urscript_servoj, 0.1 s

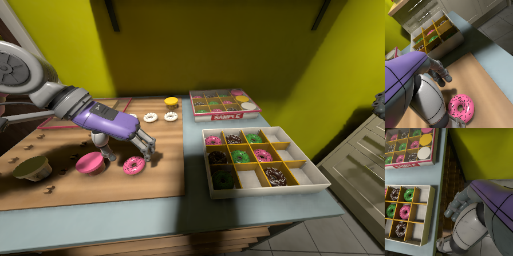R joints 134 84 -65 75 -63 112 -148, 411 -440 182, -41 68 -61, 81 -3 -58, 39, tips 15 20 124, 21 74 125, 4 74 125, -12 75 122. L joints 135 64 -86 121 119 -66 -36, 426 133 64, 0 0 -100, -1 100 0, 69, tips 15 -5 124, 24 -89 125, 7 -89 125, -10 -40 66. Torso joints 230. Base. Camera 222 -6 319, 76 -5 -65, -7 -100 0
servoj([2.3330, 1.4680, -1.1342, 1.3011, -1.0935, 1.9485, -2.5852]) # right
rq_move(151) # right
set_thumb([0.015, 0.020, 0.124]) # right
set_index([0.021, 0.074, 0.125]) # right
set_middle([0.004, 0.074, 0.125]) # right
set_ring([-0.012, 0.075, 0.122]) # right
servoj([2.3562, 1.1249, -1.5013, 2.1113, 2.0705, -1.1549, -0.6216]) # left
rq_move(71) # left
set_thumb([0.015, -0.005, 0.124]) # left
set_index([0.024, -0.089, 0.125]) # left
set_middle([0.007, -0.089, 0.125]) # left
set_ring([-0.010, -0.040, 0.066]) # left
set_torso([0.230])
set_base([0.000, 0.000, 0.0000])

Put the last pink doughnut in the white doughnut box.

set_thumb([0.015, 0.020, 0.125]) # right
servoj([2.3500, 1.1289, -1.5028, 2.1077, 2.0664, -1.1571, -0.6303]) # left
rq_move(70) # left
set_index([0.024, -0.088, 0.125]) # left
set_ring([-0.010, -0.040, 0.065]) # left
